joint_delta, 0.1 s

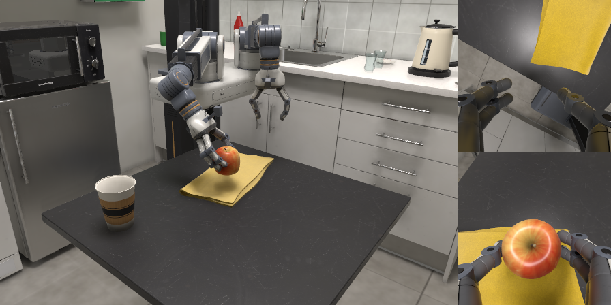R joints 55 85 71 39 -74 11, 480 -532 97, 62 17 -76, 27 -96 1, 66, tips 0 -45 145, 12 37 146, -12 38 146. L joints -49 97 164 -4 -94 76, 448 -270 155, 8 0 -100, -89 -45 -7, 60, tips 0 40 145, 12 -38 146, -12 -38 146. Torso joints 558. Camera 1082 -1249 518, -58 71 -39, 77 64 1

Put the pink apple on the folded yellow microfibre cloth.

R498490470508467444485t500518498i500487498m500486498 L500500500500500500501t500500500i500500500m500500500
